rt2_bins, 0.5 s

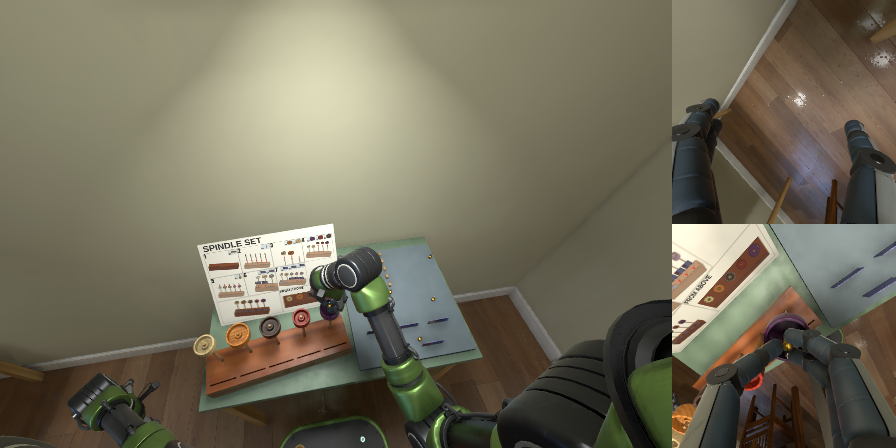R 425 -38 1026, 0 0 -100, -50 -86 0, 1, tips 0 -9 145, 12 9 146, -12 8 146. L 322 558 741, 30 29 -91, -71 -57 -42, 126, tips 0 75 145, 12 -74 147, -12 -74 147. Base. Head -9 49. Camera 110 -10 1716, 65 -10 -75, -15 -99 0

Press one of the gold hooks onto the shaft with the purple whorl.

0 128 128 125 128 128 128 255 128 128 128 128 128 128 128 128 128 128 128 128 128 128 128 0 128 128 128 128 128 128 128 128 128 128 128 128 128 128
